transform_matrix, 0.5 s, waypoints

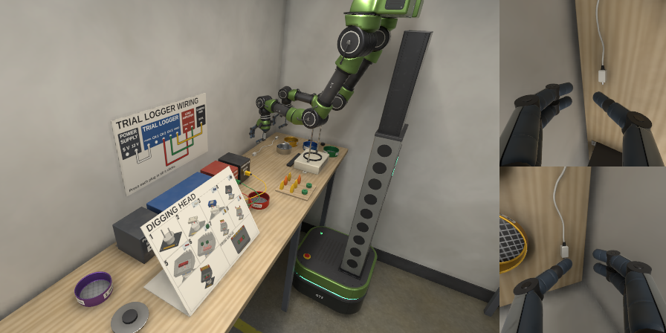R 609 -198 116, 46 2 -89, 87 20 46, 30, tips 0 -24 146, 12 23 146, -12 23 146. L 599 113 117, 47 -1 -88, -87 14 -47, 30, tips 0 24 146, 12 -23 146, -12 -23 147. Base. Camera -207 1487 766, 46 -75 -47, -84 -54 4
right matrix: -0.181 0.868 0.462 0.609 0.980 0.196 0.016 -0.198 -0.076 0.456 -0.887 0.116; gripper: 0.030; thumb: 0.000 -0.024 0.146; index: 0.012 0.023 0.146; middle: -0.012 0.023 0.146
left matrix: -0.126 -0.872 0.473 0.599 -0.990 0.140 -0.007 0.113 -0.060 -0.469 -0.881 0.117; gripper: 0.030; thumb: 0.000 0.024 0.146; index: 0.012 -0.023 0.146; middle: -0.012 -0.023 0.147
base: 0.000 0.000 0.000

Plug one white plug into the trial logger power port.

right matrix: -0.038 0.964 0.263 0.612 0.999 0.040 -0.003 -0.221 -0.013 0.263 -0.965 0.063
left matrix: 0.044 -0.965 0.260 0.598 -0.999 -0.039 0.025 0.104 -0.014 -0.261 -0.965 0.062; gripper: 0.029; thumb: 0.000 0.023 0.145
